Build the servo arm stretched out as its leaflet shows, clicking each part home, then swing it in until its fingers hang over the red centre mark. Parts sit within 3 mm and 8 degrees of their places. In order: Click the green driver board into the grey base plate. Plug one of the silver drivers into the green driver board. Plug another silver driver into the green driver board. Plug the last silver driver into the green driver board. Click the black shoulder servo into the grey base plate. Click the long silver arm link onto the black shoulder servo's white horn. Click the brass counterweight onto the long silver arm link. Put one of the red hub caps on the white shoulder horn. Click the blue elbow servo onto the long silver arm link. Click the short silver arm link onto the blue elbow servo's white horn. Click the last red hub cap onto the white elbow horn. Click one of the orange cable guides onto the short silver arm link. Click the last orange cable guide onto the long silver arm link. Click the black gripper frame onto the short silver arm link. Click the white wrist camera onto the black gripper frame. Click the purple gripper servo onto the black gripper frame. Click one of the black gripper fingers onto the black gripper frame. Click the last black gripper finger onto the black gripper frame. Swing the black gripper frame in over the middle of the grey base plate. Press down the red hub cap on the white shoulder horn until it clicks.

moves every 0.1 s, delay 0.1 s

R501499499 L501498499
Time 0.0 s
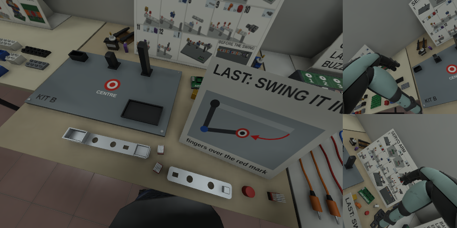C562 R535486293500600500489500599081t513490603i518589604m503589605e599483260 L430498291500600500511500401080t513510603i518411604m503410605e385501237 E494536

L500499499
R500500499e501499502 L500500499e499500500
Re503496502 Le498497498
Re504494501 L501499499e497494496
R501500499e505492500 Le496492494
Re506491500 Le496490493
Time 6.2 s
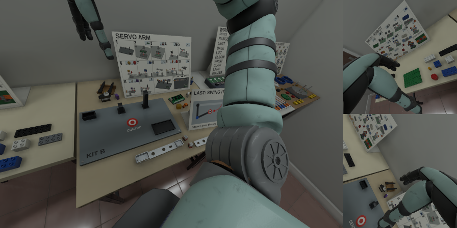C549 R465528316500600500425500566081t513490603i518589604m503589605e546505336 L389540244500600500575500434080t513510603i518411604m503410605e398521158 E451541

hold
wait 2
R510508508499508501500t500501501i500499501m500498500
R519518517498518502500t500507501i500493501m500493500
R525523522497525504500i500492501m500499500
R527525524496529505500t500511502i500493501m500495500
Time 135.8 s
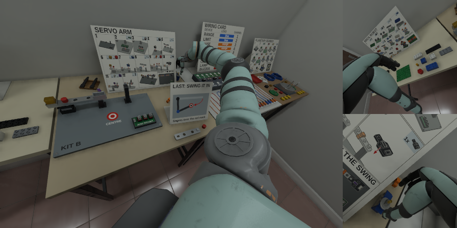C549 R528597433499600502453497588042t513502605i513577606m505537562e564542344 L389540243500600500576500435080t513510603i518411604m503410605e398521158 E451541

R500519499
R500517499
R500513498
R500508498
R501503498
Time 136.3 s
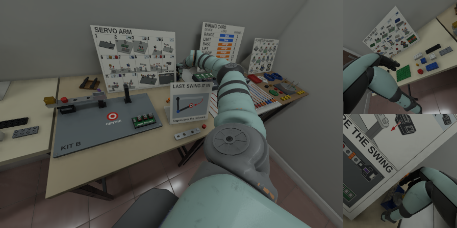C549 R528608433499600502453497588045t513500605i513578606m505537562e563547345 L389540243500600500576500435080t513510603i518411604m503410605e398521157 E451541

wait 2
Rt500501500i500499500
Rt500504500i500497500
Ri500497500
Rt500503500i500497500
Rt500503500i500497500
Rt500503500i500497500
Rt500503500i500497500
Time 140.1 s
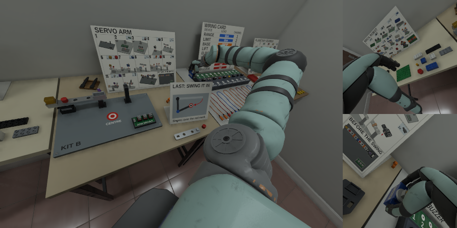C549 R548590416499600503453497588025t513514604i513564605m505538552e586524329 L389540243500600500576500435080t513510603i518411604m503410605e398521158 E451541

hold
hold
hold
B504498500
B515494500
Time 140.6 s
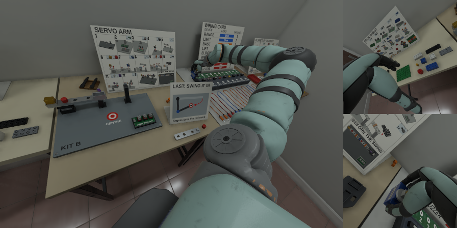C549 R551589414499600502453497588025t513514604i513564605m505538552e587523327 L389540243500600500576500435080t513510603i518411604m503410605e398521158 E451541

B527490499
B533488499
B528490500
B515494500
hold
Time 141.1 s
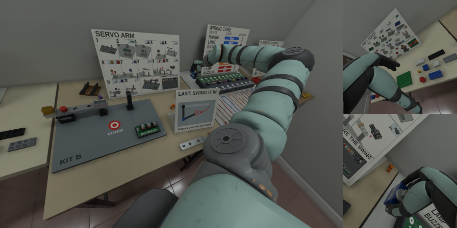C550 R551590413499600501453498588025t513514604i513564605m505538552e588523325 L388540243501600499576499435080t513510603i518411604m503410605e399521156 E451541

hold
hold
hold
hold
hold
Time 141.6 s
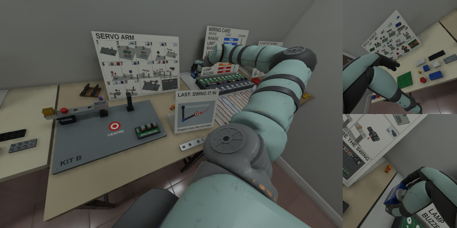C549 R550588414498600503453497588025t513514604i513564605m505538552e586523329 L388540243500600500576500435080t513510603i518411604m503410605e397521159 E451541

hold
hold
hold
R490493491500495500500
R479490482500489500500
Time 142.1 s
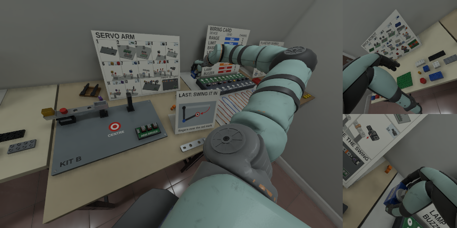C549 R551588414499600502453497588025t513514604i513564605m505538552e587523327 L389539243500600500576500435080t513510603i518411604m503410605e398521158 E451541

R469493472500482501500
R462498464499475502500
R461503462499472502500t502512498
R461507463499471502500
R461511465498470502500
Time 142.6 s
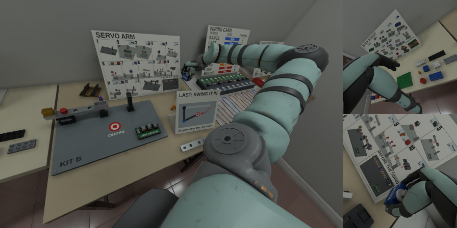C549 R534587398497600501424497565025t513514604i513564605m505538552e589520324 L389540243500600500576500435080t513510603i518411604m503410605e398521158 E451541

R461513465498470502500
R462517465498471501500
R465521467498473501500
R474524476499479501500
R484525484499486501500
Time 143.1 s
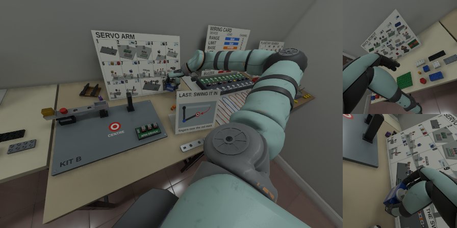C549 R513597379496600496401496516025t514514604i513564605m505538552e584526330 L389540243500600500576500435080t513510603i518411604m503410605e398521158 E451541

R492521491499493501500
R498515497500497500500
R501507499
R501501499
hold
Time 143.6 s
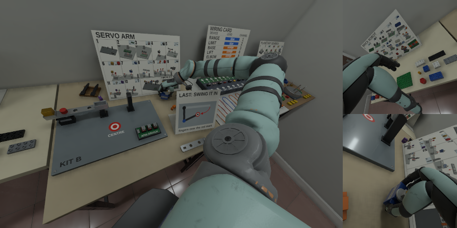C549 R509608375496600495400496502025t514514604i513564605m505538552e581531335 L389540243500600500576500435080t513510603i518411604m503410605e398521158 E451541

hold
R500501499500500501500t500512499
R500504500500499502500
R501504500
R501503499t500509499i501491499
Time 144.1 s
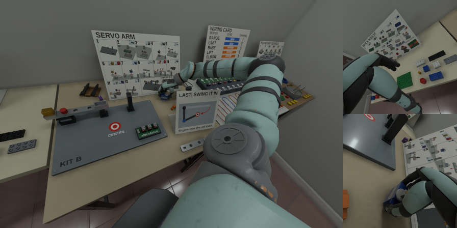C549 R509609375494600494400494501025t513513604i513564605m505538552e580532335 L389540243500600500576500435080t513510603i518411604m503410605e398521158 E451541

Rt500503500i500497500
Rt500499500i500501500
Rt500499500i500501500
Rt500499500i500501500
Rt500498500i500501500
Rt500495500i500505500m500500502
Rt500488500i500512500m500499505
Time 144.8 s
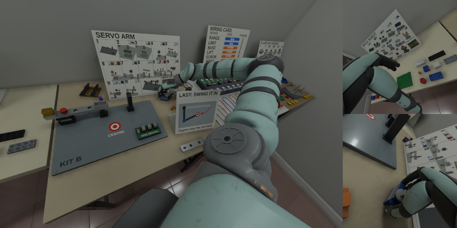C549 R509610375494600494400494501030t513510604i513567605m505538552e580532335 L389540243500600500576500435080t513510603i518411604m503410605e398521158 E451541

Rt500490500
Rt500494500m500500505
Rm500500503
Rm500500503
Rm500500504
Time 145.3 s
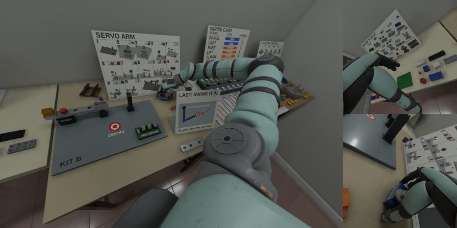C549 R509610375494600495400494501046t513500604i513579605m505537558e580532335 L389540243500600500576500435080t513510603i518411604m503410605e398521158 E451541

Rm500500504
Rm500500505
Rm499500506
Rm500500502
R500496499
R500486499m500500499
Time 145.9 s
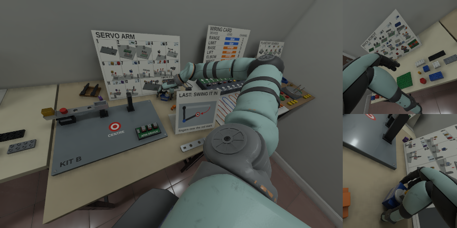C549 R509610375494600494400494501046t513500604i513579605m505537564e580532335 L389540243500600500576500435080t513510603i518411604m503410605e398521158 E451541

R501473500
R508464507
R517459516
R525459526
R530463532
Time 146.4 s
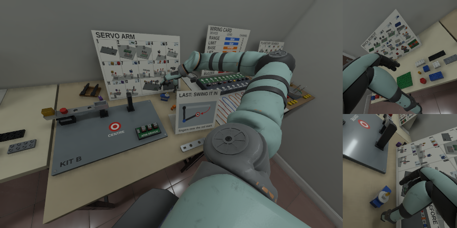C549 R512596379494600495400494501046t513500604i513579605m505537563e583527332 L389540243500600500576500435080t513510603i518411604m503410605e398521158 E451541

R530467533
R527472529
R520479521
R514486514
R507492507
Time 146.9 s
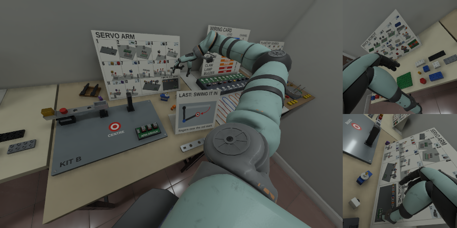C549 R527579396494600494400494501046t513500604i513579605m505537563e580529334 L389540243500600500576500435080t513510603i518411604m503410605e398521158 E451541

hold
hold
hold
hold
B500501500
B500508500
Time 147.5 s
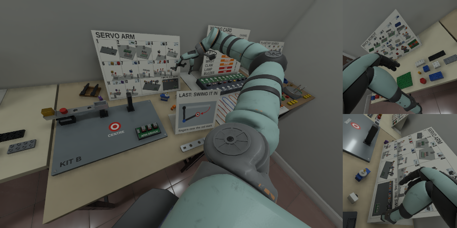C549 R528578398494600494400494501046t513500604i513579605m505537563e579529335 L389540243500600500576500435080t513510603i518411604m503410605e398521158 E451541

B500522500
B500537500
B499548500
B499554500
B499554500
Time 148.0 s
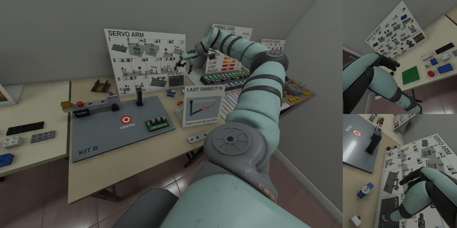C549 R528577397494600495400494501046t513500604i513579605m505537563e581529336 L388540242500600500576500435080t513510603i518411604m503410605e400521158 E451541

B499547500
B499537500
B500523500
hold
hold
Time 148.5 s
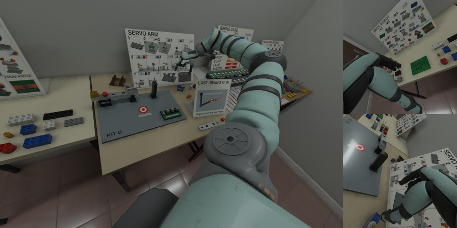C549 R529577399494600495400494501046t513500604i513579605m505537563e581530337 L389540244500600500576500435080t513510603i518411604m503410605e400521160 E451541

hold
hold
hold
hold
hold
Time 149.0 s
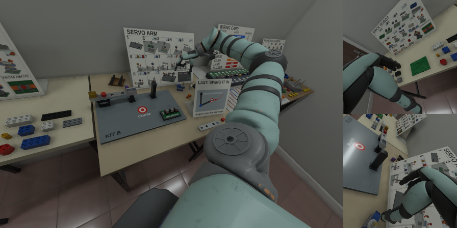C549 R528578398494600494400494501046t513500604i513579605m505537563e579529335 L389540243500600500576500435080t513510603i518411604m503410605e398521158 E451541

hold
hold
Rm500500501
Rt500497500i501504500m500502513
Rt500493500i503507500m499512530
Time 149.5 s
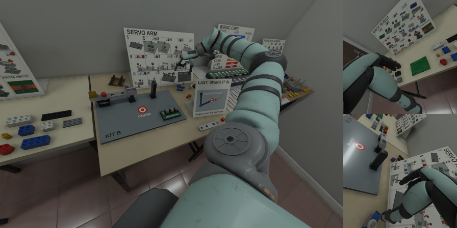C549 R528578398494600494400494501046t513500604i513579605m505537564e579529335 L389540243500600500576500435080t513510603i518411604m503410605e398521158 E451541

Rt500491499i504508499m498538538
Rt500493499i503506499m499549528
Ri502503499m500535511
Rm500520501
Rm500509500
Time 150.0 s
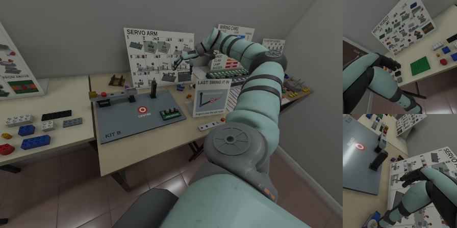C549 R528578398494600494400494501081t513490603i517589604m504583605e579529335 L389540243500600500576500435080t513510603i518411604m503410605e398521158 E451541

Rt500501500i500498501m500499500
R500499499501494500500t500506501i500490501m500490500
R501501500502485500500t500511501i500485501m500489500
R501502500504477500500t500515501i500488500m500488500
R501503500506472500500t500513500i500489500m500488500
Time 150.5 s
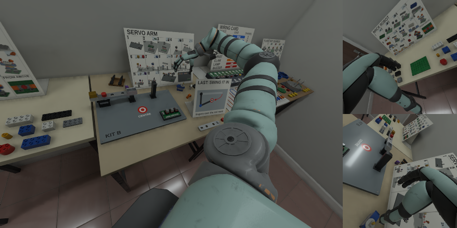C549 R529579399495600496401494485067t513498604i518576605m503578605e577531337 L389540243500600500576500435080t513510603i518411604m503410605e398521158 E451541

R501503500507469499500t500512500i500489500m500488500
R502503500508468499500t500502500i500499500m500499500
R501502499509468498500t500507500i500497500m500499500
R501502499509468497500t500503500i500496500m500496500
R501502499509469497500t500504500i500495500
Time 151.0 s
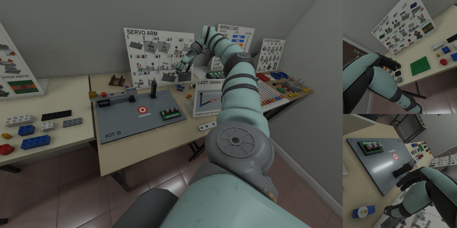C549 R530581400495600508427502432045t513511605i518567606m503568606e564537343 L389540243500600500576500435080t513510603i518411604m503410605e398521157 E451541

R501502499509469496500i500499500m500499500
R502502498508468495500t500508499i500496499m500498499
R502502498508468495500t500502500i500499500m500499500
R501501499507469495500i500501500m500499500
R501501499507469494500i500501500
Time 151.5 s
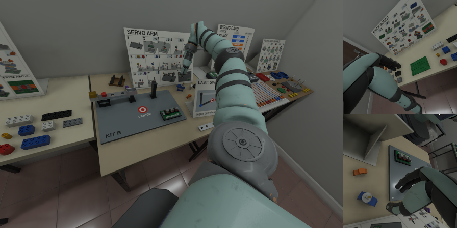C549 R530583401493598520479518404034t513516604i518563605m503564605e555536345 L389540243500600500576500435080t513510603i518411604m503410605e398521157 E451541

R501502499506469493500
R502502499505469493500
R501501499504468492500
R501501500504469492500
R501502500502469492500
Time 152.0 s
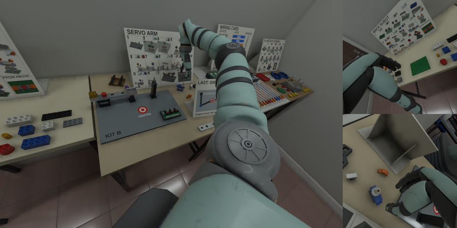C549 R531585401491597525541526413036t513515605i518563605m503564605e554532345 L389540243500600500576500435080t513510603i518411604m503410605e398521157 E451541

R501502500501469491500
R501501500500469490500
R501501500499469490500
R501501500497470491500
R501502500496470491500
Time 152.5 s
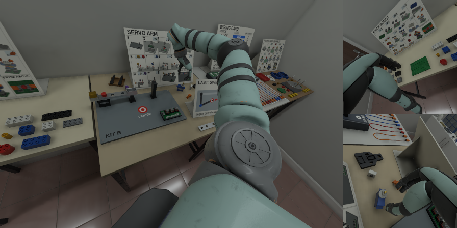C549 R531587402495598520587515453036t513515605i518563605m503564605e554529344 L389540243500600500576500435080t513510603i518411604m503410605e398521158 E451541

R501502501496469491500
R500501501495469491500
R500501500494470491500
R500502500493470492500
R501502501493470493500
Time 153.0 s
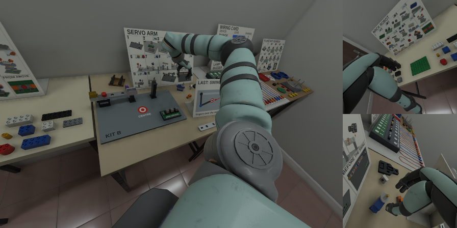C549 R532589403503600509599496510036t513515605i518563605m503564605e556528344 L389540243500600500576500435080t513510603i518411604m503410605e398521158 E451541

R501502501493470493500
R500502500492470493500
R500502500492470493500
R500502500492469494500
R501503500492469495500
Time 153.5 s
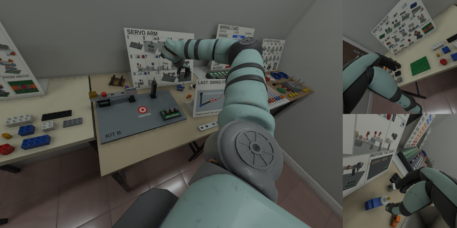C549 R532591403516599499575489565036t513515605i518563605m503564605e562527342 L389540243500600500576500435080t513510603i518411604m503410605e398521158 E451541

R501503500493469496500
R500503499493469497500
R500503499494470497500
R500503499496473498500
R500503499497478499500
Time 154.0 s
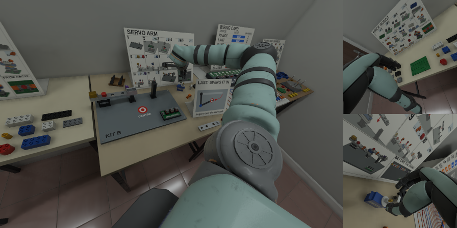C549 R532594404525597499525495597036t513515605i518563605m503564605e571527339 L389540243500600500576500435080t513510603i518411604m503410605e398521158 E451541

R501502499498485499500
R501500499499492500500
hold
hold
R500507498501500500500
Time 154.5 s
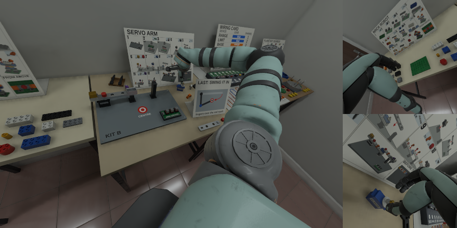C549 R532595404526597501505498600036t513515605i518563605m503564605e576527336 L389540243500600500576500435080t513510603i518411604m503410605e398521158 E451541

R500517498
R500521498
R500519499500500501500
R500514499
R501509499
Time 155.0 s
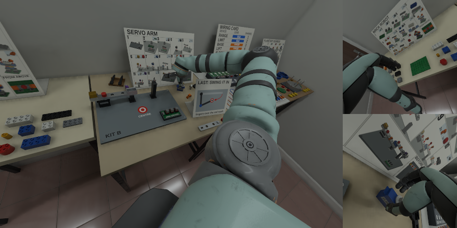C549 R532605404526597502505497600036t513515605i518563605m503564605e573529338 L389540243500600500576500435080t513510603i518411604m503410605e398521158 E451541

R501504499
hold
hold
Rt500503500i500498500m500497500
Rt500505500i500496500m500495500
Rt500505500i500496500m500495500
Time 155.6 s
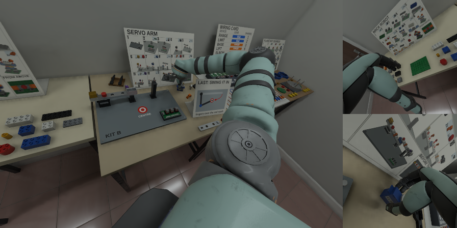C549 R532607404526597502505497600033t513516605i518562605m503562605e573529339 L389540243500600500576500435080t513510603i518411604m503410605e398521158 E451541

Rt500505500i500496500m500495500
Rt500504500i500496500m500495500
Rt500504500i500496500m500495500
Rt499505500i500496500m500495500
Ri500496500m500495500
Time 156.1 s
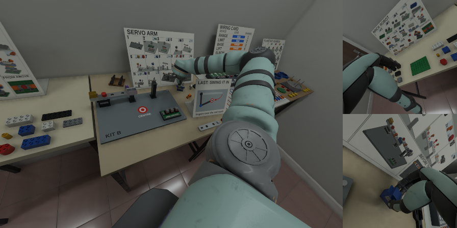C549 R532607404526597502505497600020t513523605i518556605m504554606e573529339 L389540243500600500576500435080t513510603i518411604m503410605e398521158 E451541

Rt500499500i500496501m500499500
Rt500502499i501500500m500498499
Rt501509498i500497499m500497499
R500496499t501516496i500494497m500495498
R500493499t501519494i499491496m500493497
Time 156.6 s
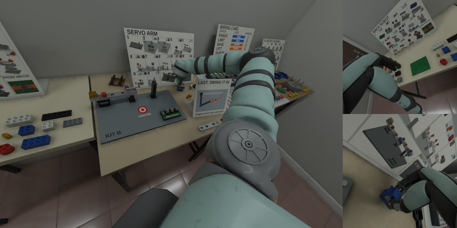C549 R532607404526597502505497600017t513524605i518554605m503553606e573529339 L389540243500600500576500435080t513510603i518411604m503410605e398521158 E451541

R501490498t501517495i499490497
R501488498
R500487499
R500489499t501517494
R500494499
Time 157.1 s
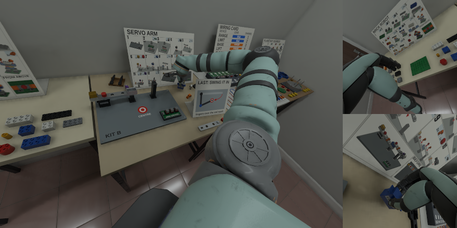C549 R532602404525597502505497600015t513526605i517553605m503553606e574528338 L389540243500600500576500435080t513510603i518411604m503410605e398521158 E451541

R500497499
hold
hold
R492487494500498500500
R482475488499495501500
R474466483498493501500
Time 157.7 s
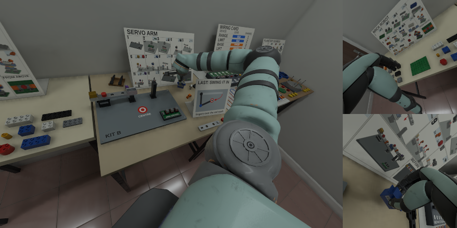C549 R530600403525597502504497600015t513526605i517553605m503553606e575528337 L389540243500600500576500435080t513510603i518411604m503410605e398521157 E451541

R467461479498491501500
R463461476497489502500e492491501
R461463475496488502500e490490502
R459466475496487502500e485490504
R457470474496487502500t500516494e481490506
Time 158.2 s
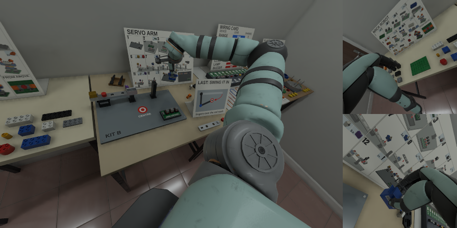C549 R512580391522597502485501599015t513526604i517553605m503553606e574524336 L389540243500600500576500435080t513510603i518411604m503410605e398521158 E451541

R455474472496487501500
R454480471495487501500
R453489470495487501500
R452499470496488501500
R454511472496489501500
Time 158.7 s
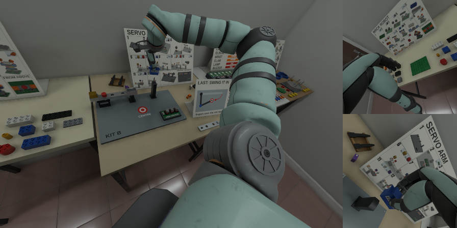C549 R487569376520598499461509592015t513526604i517553605m503553606e561519340 L389540243500600500576500435080t513510603i518411604m503410605e398521158 E451541

R459521475497490501500
R468524479497492502500
R477522485498494501500
R488519492499497501500
R497515497
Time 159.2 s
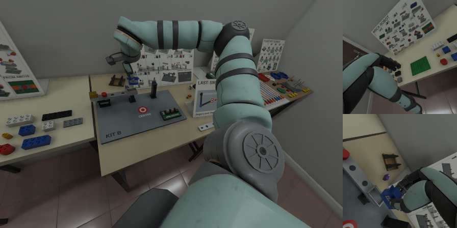C549 R467580363520598497446513583015t513526604i517553605m503553606e546521343 L389540243500600500576500435080t513510603i518411604m503410605e399521158 E451541

R500507499
R501501499
hold
hold
R501500500501501500500
R501502501502502500500
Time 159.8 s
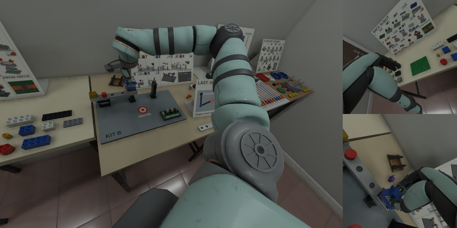C549 R466584363519598497445513583015t513526604i517553605m503553606e544522344 L389540243500600500576500435080t513510603i518411604m503410605e398521158 E451541

R501503500
R501502499
R501501499
R501501500
R502500502
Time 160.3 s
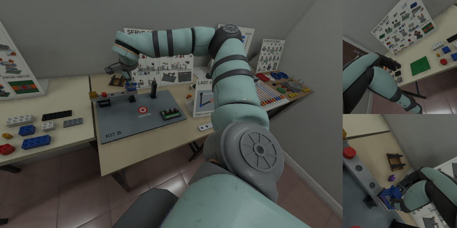C549 R466586363519598498447512584015t513526604i517553605m503553606e544523344 L389540243500600500576500435080t513510603i518411604m503410605e398521158 E451541

R502499502
R501500500504501499500
R501501497507501499500t500516495i500489496
R500502495509500499500
R500503495510500499500e488497499
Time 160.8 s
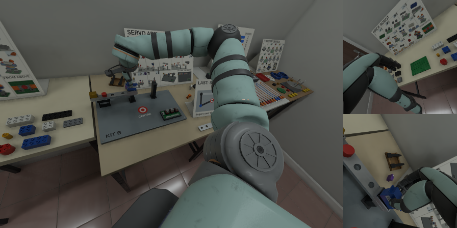C549 R466587363520598503448508585015t513526604i517553605m503553606e543523344 L389540243500600500576500435080t513510603i518411604m503410605e398521158 E451541

R500502495509500499500
R500501496506500499500
hold
R501499499501500500500
hold
